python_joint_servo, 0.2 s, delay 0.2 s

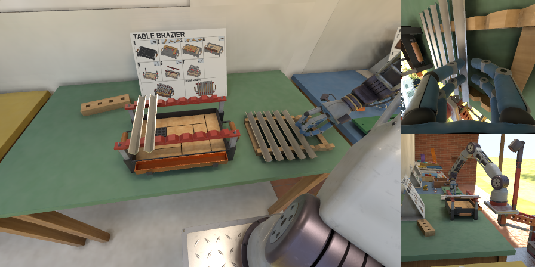R joints 51 43 100 28 73 25, 676 -278 34, 3 67 -74, -4 -74 -67, 11, tips 18 -14 146, 18 13 146, -18 13 146, -18 -13 146. Torso joints 355. Base. Camera 308 179 503, 65 -9 -76, -14 -99 0
arm.servo_j([0.883, 0.755, 1.740, 0.491, 1.276, 0.442])
arm.gripper.move(0.011)
arm.move_thumb(0.018, -0.014, 0.146)
arm.move_index(0.018, 0.013, 0.146)
arm.move_middle(-0.018, 0.013, 0.146)
arm.move_ring(-0.018, -0.013, 0.146)
torso.move(0.355)
base.move(0.000, 0.000, 0.000)

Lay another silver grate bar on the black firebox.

arm.servo_j([0.876, 0.761, 1.759, 0.500, 1.252, 0.434])
